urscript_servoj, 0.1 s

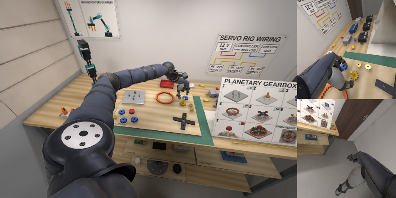R joints 38 123 -29 123 108 -51 18, 388 -434 268, 0 0 -100, 100 0 0, 96, tips 15 -12 123, 21 106 124, 4 106 125, -13 107 122, -28 104 102. L joints 70 62 -70 76 88 -51 11, 642 395 82, -1 -24 -97, -100 6 0, 35, tips 15 -12 124, 16 -81 126, 6 -44 75, -10 -40 66, -21 -39 60. Torso joints 585. Base. Head 52 40. Camera 103 67 546, 47 60 -64, 79 -62 0
servoj([0.6561, 2.1513, -0.5047, 2.1541, 1.8857, -0.8868, 0.3139]) # right
rq_move(0) # right
set_thumb([0.015, -0.012, 0.123]) # right
set_index([0.021, 0.106, 0.124]) # right
set_middle([0.004, 0.106, 0.125]) # right
set_ring([-0.013, 0.107, 0.122]) # right
set_little([-0.028, 0.104, 0.102]) # right
servoj([1.2186, 1.0821, -1.2183, 1.3188, 1.5316, -0.8922, 0.1889]) # left
rq_move(162) # left
set_thumb([0.015, -0.012, 0.124]) # left
set_index([0.016, -0.081, 0.126]) # left
set_middle([0.006, -0.044, 0.075]) # left
set_ring([-0.010, -0.040, 0.066]) # left
set_little([-0.021, -0.039, 0.060]) # left
set_torso([0.585])
set_base([0.000, 0.000, 0.0000])
set_head([0.9053, 0.6963])

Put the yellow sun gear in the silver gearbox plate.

servoj([1.1722, 1.0681, -1.2215, 1.3045, 1.5273, -0.8447, 0.1745]) # left
rq_move(161) # left
set_thumb([0.015, -0.012, 0.125]) # left
set_little([-0.021, -0.039, 0.059]) # left
set_base([0.000, 0.000, -0.0002])
